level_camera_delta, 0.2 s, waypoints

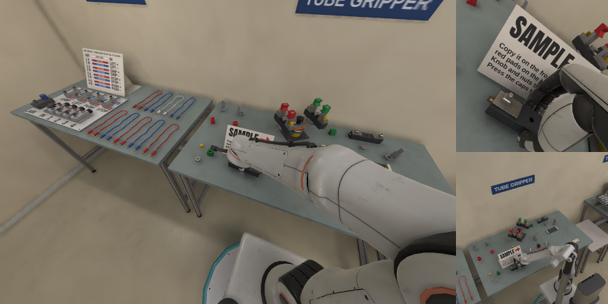R 82 604 436, 0 100 0, 41 0 91, 34, tips 22 38 176, 33 93 178, 9 93 178, -14 60 80, -31 60 72. Base. Camera 643, 0 76 65, 100 0 0

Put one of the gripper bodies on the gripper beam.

R513465504500506500485t502526493i498488496m500487495r500500500l501500500 B500500500
